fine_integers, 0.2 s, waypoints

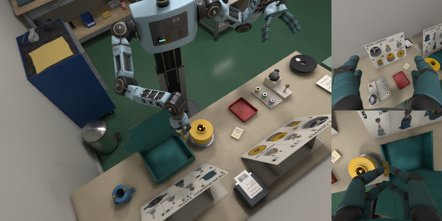R 557 -105 253, 9 0 -100, 3 -100 0, 4, tips 19 -9 130, 19 11 131, -19 4 129, -19 -4 129. L 387 434 509, 82 -6 -57, -14 -99 -9, 112, tips 19 66 131, 19 -66 131, -19 -66 131, -19 66 131. Base. Camera 997 -176 1138, -55 3 -84, 27 95 -15
55678,-10464,25266,-31362,-525,-1452,424,1857,-913,12964,1857,1131,13103,-1857,438,12948,-1857,-436,12946,38682,43371,50890,-27546,2599,-14528,11170,1859,6611,13104,1857,-6614,13101,-1857,-6614,13101,-1857,6614,13101,0,0,0

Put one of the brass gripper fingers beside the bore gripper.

53897,-4316,25109,-31029,-3531,-1556,0,1857,2399,10557,1857,-3763,8102,-1857,-3810,8323,-1857,3810,8321,38729,43380,50874,-27537,2605,-14535,11170,1859,6612,13103,1857,-6616,13100,-1857,-6616,13100,-1857,6616,13100,2,-4,-2
